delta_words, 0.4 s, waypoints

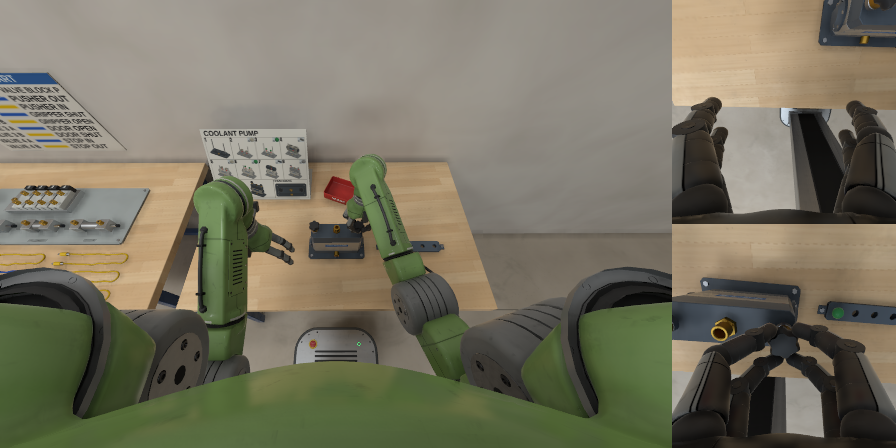R 79 654 374, 1 100 -1, 99 0 11, 15, tips 19 -14 146, 18 16 146, -18 9 146, -18 -8 147. L -199 579 236, 0 100 0, 100 0 0, 126, tips 18 74 147, 18 -74 147, -18 -74 147, -18 74 147. Base. Head 0 60. Camera 842, 0 87 50, 100 0 0

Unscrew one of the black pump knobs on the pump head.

R up 2 away 2 ccw 37 close 15t500510496i500484493m500483492r500517491 L right 0 B500500500 E500500
